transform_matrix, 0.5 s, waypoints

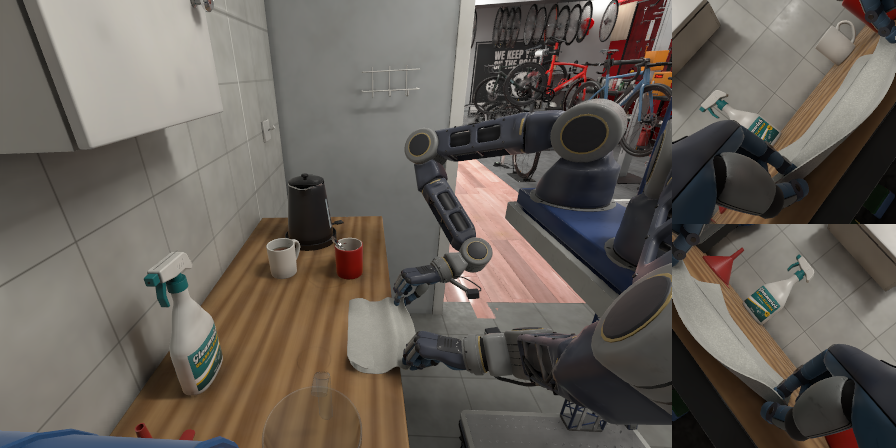R 584 -54 13, 54 15 -83, 80 21 56, 0, tips 13 33 103, 14 46 105, 5 37 57, -8 35 50. L 582 129 12, 54 -15 -83, -80 21 -56, 0, tips 13 -32 103, 14 -45 104, 5 -38 55, -8 -36 49. Camera 661 604 531, 9 -90 -42, -100 -8 -5
right matrix: -0.259 0.801 0.540 0.584 0.966 0.213 0.148 -0.054 0.004 0.560 -0.829 0.013; gripper: 0.000; thumb: 0.013 0.033 0.103; index: 0.014 0.046 0.105; middle: 0.005 0.037 0.057; ring: -0.008 0.035 0.050
left matrix: -0.259 -0.803 0.537 0.582 -0.966 0.211 -0.149 0.129 0.006 -0.558 -0.830 0.012; gripper: 0.000; thumb: 0.013 -0.032 0.103; index: 0.014 -0.045 0.104; middle: 0.005 -0.038 0.055; ring: -0.008 -0.036 0.049

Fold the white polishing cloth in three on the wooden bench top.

right matrix: -0.250 0.910 0.331 0.591 0.966 0.212 0.147 -0.053 0.064 0.357 -0.932 0.050; thumb: 0.013 0.035 0.103; index: 0.014 0.044 0.103
left matrix: -0.250 -0.908 0.337 0.583 -0.966 0.211 -0.150 0.128 0.066 -0.363 -0.929 0.049; thumb: 0.013 -0.035 0.102; index: 0.014 -0.042 0.104; middle: 0.005 -0.037 0.055
